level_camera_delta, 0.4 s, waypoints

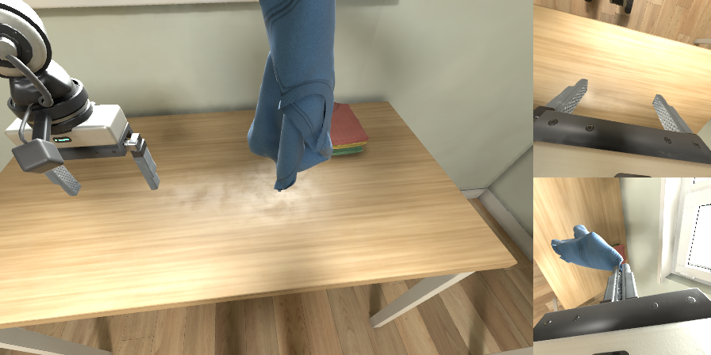R 46 -46 328, -7 78 62, -18 -62 76, 3. L -236 289 242, 0 100 0, -100 0 -10, 110. Base. Head -6 49. Camera 1331, 0 75 66, 100 0 0

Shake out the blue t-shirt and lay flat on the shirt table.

R500461503502509507502 B500500500
